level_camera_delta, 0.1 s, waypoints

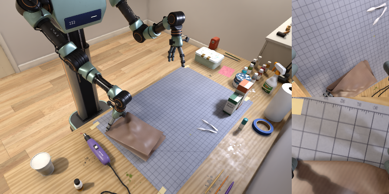R -149 899 716, -25 95 16, 52 -1 86, 126, tips 0 -72 147, 12 74 146, -12 72 147. L 204 614 940, 12 94 -31, 35 -33 -88, 124, tips 0 71 145, 12 -70 146, -12 -70 147. Camera 916, 3 70 72, 100 -4 0

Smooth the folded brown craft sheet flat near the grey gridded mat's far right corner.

R499504502502500499487t500505502i500500500m500500500 L500501499500500500499t500499500i500501501m500500500
